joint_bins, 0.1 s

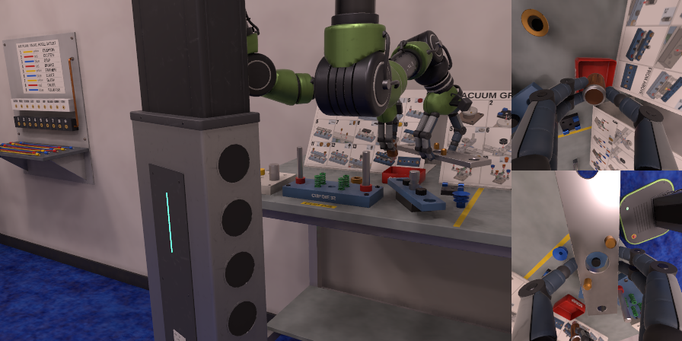R joints -15 -11 115 -21 -71 -146, 444 -161 162, -1 1 -100, -95 30 1, 51, tips 0 -34 145, 12 34 147, -12 34 147. L joints -22 9 80 -52 -47 -118, 632 102 128, 36 12 -92, 88 28 38, 22, tips 0 19 144, 12 -20 146, -12 -21 146. Torso joints 834. Base. Camera -558 -728 387, 61 76 -23, 77 -63 -5

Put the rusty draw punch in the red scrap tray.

128 128 128 128 128 128 73 128 128 128 128 128 128 128 128 128 128 134 116 113 133 143 15 128 128 128 128 128 128 128 128 128 128 128 128 128
